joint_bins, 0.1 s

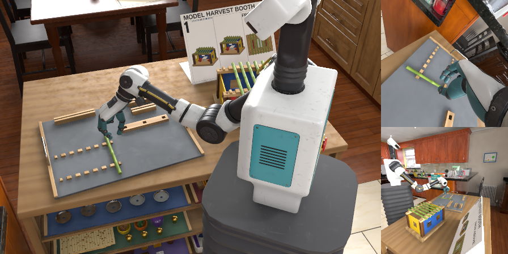R joints 34 6 78 31 -85 -41, 586 -198 98, 0 0 -100, 72 70 0, 17, tips 15 31 124, 24 63 125, 6 63 126, -10 40 66, -21 39 60. Torso joints 455. Base. Camera -110 762 1076, 30 -71 -64, -93 -38 -2

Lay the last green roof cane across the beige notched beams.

129 125 121 126 133 126 46 128 128 128 128 128 128 128 128 128 128 128 128 128 128 128 128 128 128 128
